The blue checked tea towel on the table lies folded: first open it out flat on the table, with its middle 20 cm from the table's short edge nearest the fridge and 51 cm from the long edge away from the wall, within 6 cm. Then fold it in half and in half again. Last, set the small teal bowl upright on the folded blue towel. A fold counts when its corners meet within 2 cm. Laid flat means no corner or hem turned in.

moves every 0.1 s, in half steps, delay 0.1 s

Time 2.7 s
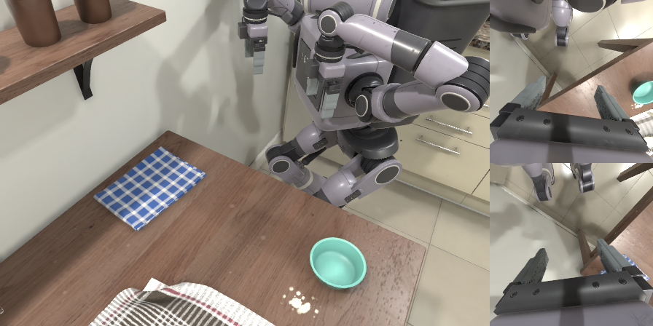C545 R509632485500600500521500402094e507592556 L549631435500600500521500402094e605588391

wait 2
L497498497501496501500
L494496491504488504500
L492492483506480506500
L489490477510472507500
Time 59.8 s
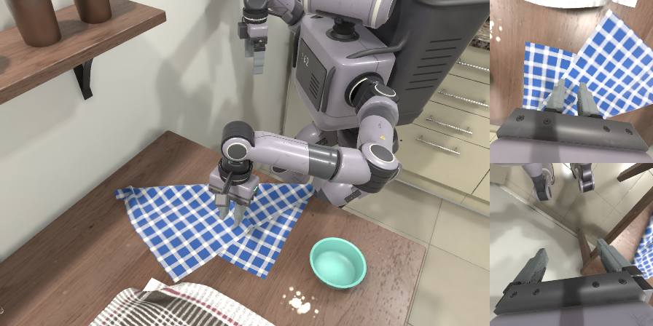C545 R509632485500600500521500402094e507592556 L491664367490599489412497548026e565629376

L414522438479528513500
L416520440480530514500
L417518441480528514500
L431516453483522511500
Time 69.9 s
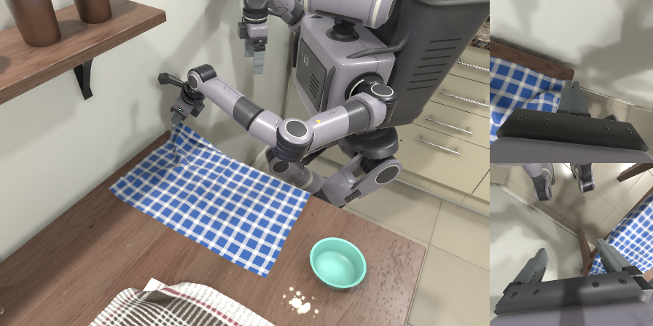C545 R509632485500600500521500402094e507592556 L449669466454584529544493590002e529636405

L498556527497510506500
L497534514
L497518506499502501500
L500506500
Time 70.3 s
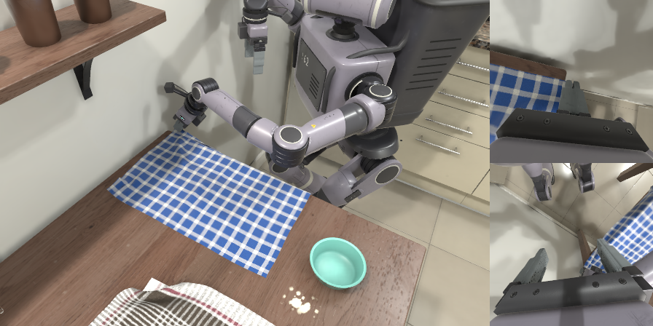C545 R509632485500600500521500402094e507592556 L448679471452582530549497587002e528642406

hold
hold
L500500500
hold
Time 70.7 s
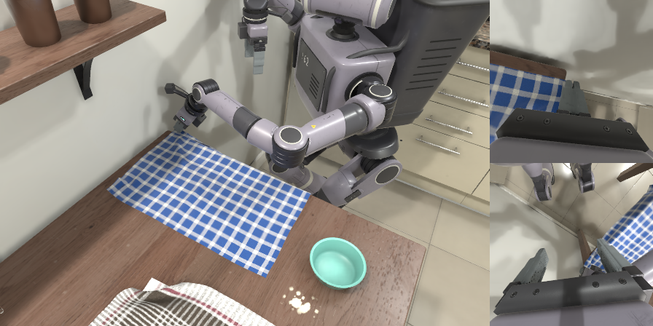C545 R509632485500600500521500402094e507592556 L449679471451582530549497587002e528643406

hold
hold
hold
hold
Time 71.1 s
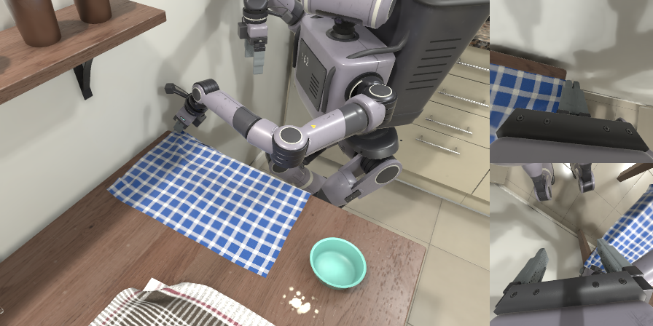C545 R509632485500600500521500402094e507592556 L449679471451582530549497587002e528643406

hold
hold
L500500500500500500518
hold
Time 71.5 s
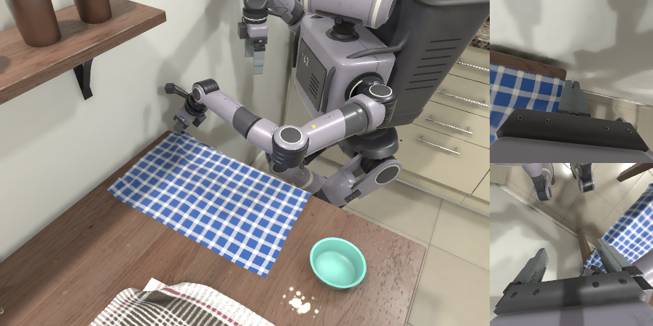C545 R509632485500600500521500402094e507592556 L449679471451582530549497587002e528643406

hold
hold
hold
hold
